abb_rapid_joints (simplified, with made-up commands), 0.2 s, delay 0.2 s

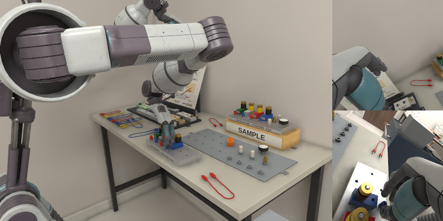R joints 107 15 -120 106 -80 99 19, 490 -47 922, -6 -5 -100, -36 -93 7, 17, tips 21 40 153, 34 77 154, 9 77 154. L joints 91 35 -45 102 52 -105 45, 752 159 1326, 0 0 -100, -100 0 0, 119, tips 22 14 152, 30 -130 154, 6 -130 154. Torso joints 534. Camera -126 -869 1372, 58 76 -29, 78 -62 -7
T_ROB_R: MoveAbsJ [107.1,15.4,-119.5,106.4,-79.5,99.3,19.2], v10, fine, tool0;
T_ROB_R: g_MoveTo 16.9;
T_ROB_R: Set_thumb [21.1,39.7,153.0];
T_ROB_R: Set_index [33.5,77.2,154.2];
T_ROB_R: Set_middle [9.4,76.7,153.9];
T_ROB_L: MoveAbsJ [90.8,35.1,-44.6,101.8,52.1,-105.0,44.8], v10, fine, tool0;
T_ROB_L: g_MoveTo 119.0;
T_ROB_L: Set_thumb [21.5,13.6,151.9];
T_ROB_L: Set_index [29.9,-129.6,153.6];
T_ROB_L: Set_middle [5.8,-130.1,154.5];
Set_torso [534.0];

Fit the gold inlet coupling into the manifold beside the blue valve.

T_ROB_R: MoveAbsJ [111.9,20.3,-120.7,110.0,-83.6,101.2,8.0], v300, fine, tool0;
T_ROB_R: g_MoveTo 17.1;
T_ROB_R: Set_thumb [21.1,39.5,153.0];
T_ROB_R: Set_index [33.3,77.0,154.3];
T_ROB_R: Set_middle [9.5,76.7,154.0];
T_ROB_L: MoveAbsJ [90.6,35.0,-44.8,101.6,52.0,-104.8,44.8], v10, fine, tool0;
Set_torso [534.9];
